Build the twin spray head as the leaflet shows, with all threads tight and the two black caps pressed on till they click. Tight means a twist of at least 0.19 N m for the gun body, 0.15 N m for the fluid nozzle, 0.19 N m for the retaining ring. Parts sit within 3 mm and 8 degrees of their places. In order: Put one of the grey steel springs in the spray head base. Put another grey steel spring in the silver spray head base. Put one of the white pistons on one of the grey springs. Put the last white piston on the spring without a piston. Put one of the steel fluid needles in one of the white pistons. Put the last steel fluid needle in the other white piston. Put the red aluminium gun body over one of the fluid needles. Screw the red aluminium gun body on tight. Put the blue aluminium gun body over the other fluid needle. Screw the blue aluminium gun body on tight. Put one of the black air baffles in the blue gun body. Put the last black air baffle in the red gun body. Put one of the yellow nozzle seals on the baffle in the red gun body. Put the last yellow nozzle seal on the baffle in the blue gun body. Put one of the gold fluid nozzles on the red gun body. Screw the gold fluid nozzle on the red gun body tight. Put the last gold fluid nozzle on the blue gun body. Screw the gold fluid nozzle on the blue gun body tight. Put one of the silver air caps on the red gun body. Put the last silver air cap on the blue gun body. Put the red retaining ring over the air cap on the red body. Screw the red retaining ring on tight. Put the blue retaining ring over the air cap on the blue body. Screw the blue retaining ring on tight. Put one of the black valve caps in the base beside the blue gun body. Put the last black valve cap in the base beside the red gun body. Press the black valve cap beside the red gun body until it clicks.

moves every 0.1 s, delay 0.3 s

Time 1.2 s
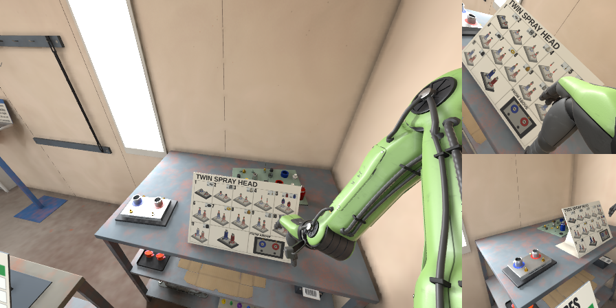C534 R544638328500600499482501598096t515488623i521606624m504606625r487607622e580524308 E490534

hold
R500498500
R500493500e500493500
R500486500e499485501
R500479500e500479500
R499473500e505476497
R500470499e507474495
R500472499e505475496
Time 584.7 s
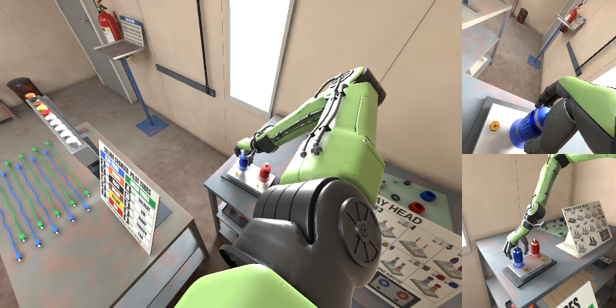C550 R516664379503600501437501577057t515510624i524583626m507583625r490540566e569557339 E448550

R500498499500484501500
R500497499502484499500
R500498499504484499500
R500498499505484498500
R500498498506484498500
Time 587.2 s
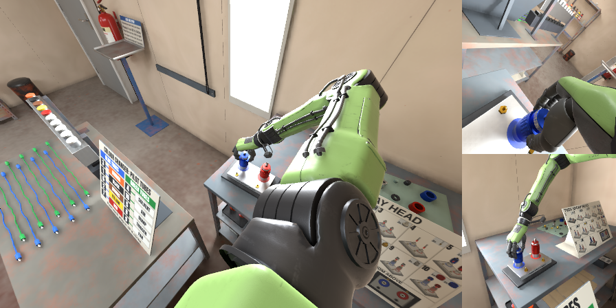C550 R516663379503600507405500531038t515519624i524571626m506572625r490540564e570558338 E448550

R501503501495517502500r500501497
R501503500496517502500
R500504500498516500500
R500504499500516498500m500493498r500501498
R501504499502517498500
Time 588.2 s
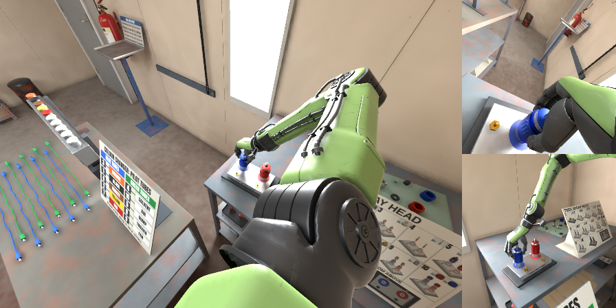C550 R516664379502600501437501578037t513518624i524570625m506571625r490542557e570557339 E448550

R501501499499517501500
R500501499500517500500
R499501498500516502500
R500501498500516504500
R501501499499517507500
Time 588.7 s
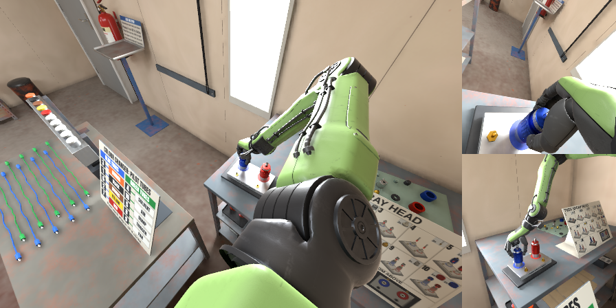C550 R516664379499600499462501593037t515519624i524571626m506571625r490543555e564553342 E448550

R501501499499515508500t504517497
R500500499499510506500
Rt503513498i499493498m500494498
Rt501504500i500498500m500498500
Rt500499500i500501500m500501500
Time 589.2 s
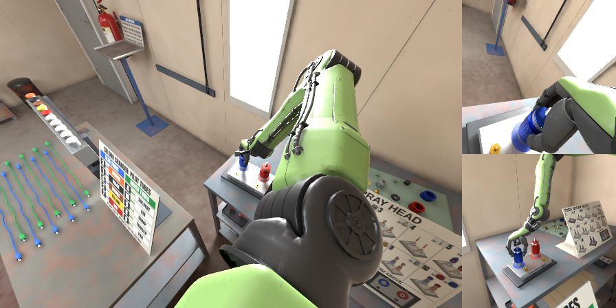C550 R516664379490599500489499599037t514519624i524571626m506571625r490543555e556551345 E448550

Rt500498500i500502500m500502500
Rt500497500i500503500m500503500
Rt500496500i500504500m500504500
Rt500493500i500510500m500509500r500498505
Rt501496500r500499505
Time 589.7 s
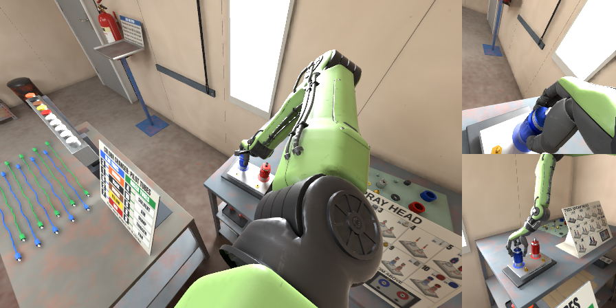C550 R516664379489599500490499600041t514517624i524573626m506574625r490543555e556551345 E448550

Rr500499505
Rm500501500r500499506
R500500500500499499500
R500501500500494496500r500499504
R499501500501488493500
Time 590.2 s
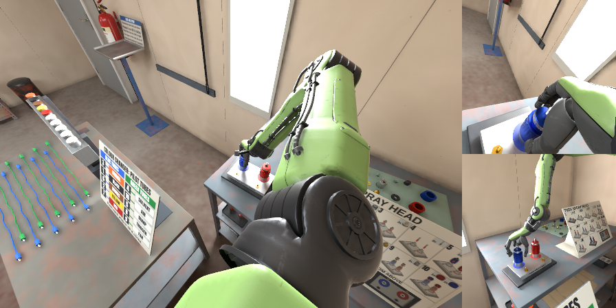C550 R516664379489599500490499600057t515511624i524583626m506583625r490541561e556551345 E448550

R499500500501484492500
R499499500500483494500
R500499499499484497500
R500499499499484499500
R500500499500484500500
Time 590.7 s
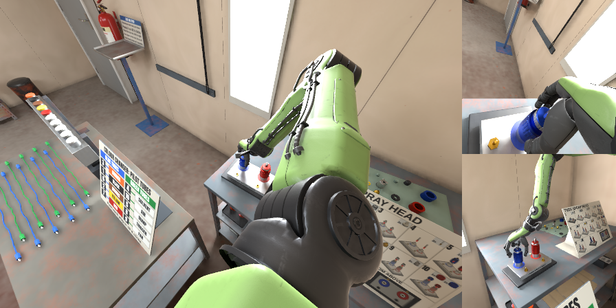C550 R516664379498600499473500596057t515511624i524583626m506583625r490540566e557551345 E448550

R500500500501484499500
R499501500502484498500
R499501500501484498500
R499501500499484500500
R501501500498484502500
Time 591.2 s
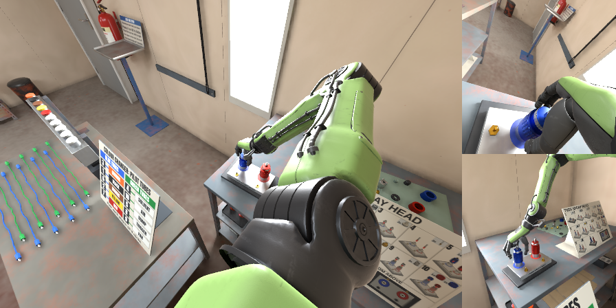C550 R516664379502600499447501585057t515511624i524583626m506583625r490540566e567555340 E448550

R501500500497484503500
R501499500498484503500
R500498499500484501500
R499498499503484499500
R499497499504484498500
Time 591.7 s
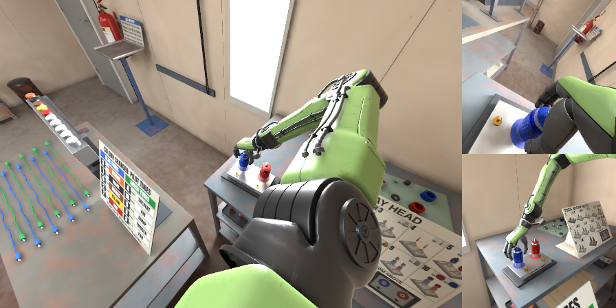C550 R516664379500600497424502565057t515511624i524583626m506583625r490540566e570558338 E448550

R499498499505484498500
R500499499506484498500
R500499499505485498500
R500499499503490499500
hold
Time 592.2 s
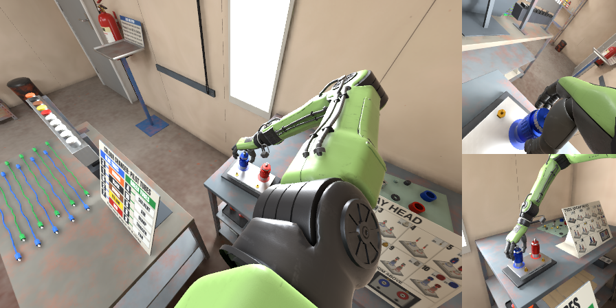C550 R516664379502600504409500541057t515511624i524583626m506583625r490540566e571558338 E448550

hold
Rt500505500i500496499m500496500
Rm500495500
Rt500505500i500495500m500495500
Rt500504500i500495500m500495500
Rt500504500i500495500m500495500
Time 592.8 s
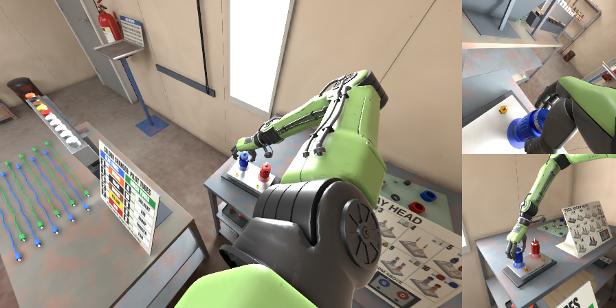C550 R516663378503600508405500530055t515512624i524582626m506582625r490540566e571558338 E448550

Rt500504500i500495500m500495500
Rt500499500i500496500m500495500
Rt500498500i500496500m500498500
Rt500501500i499500500m500499500
Rt501509499i499497500m500497499r500500499
